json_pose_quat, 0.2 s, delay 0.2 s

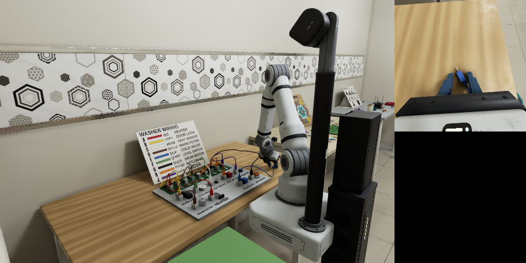R 348 -307 836, 3 -57 -82, -100 -5 0, 34. Base. Camera -384 958 1415, 72 -65 -25, -68 -73 -3
{"arm": {"position": [0.348, -0.307, 0.836], "rotation": [0.206, 0.692, -0.656, 0.219], "gripper": 0.034}, "base": [0.000, 0.000, 0.000]}

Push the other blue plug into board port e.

{"arm": {"position": [0.349, -0.308, 0.833], "gripper": 0.000}}
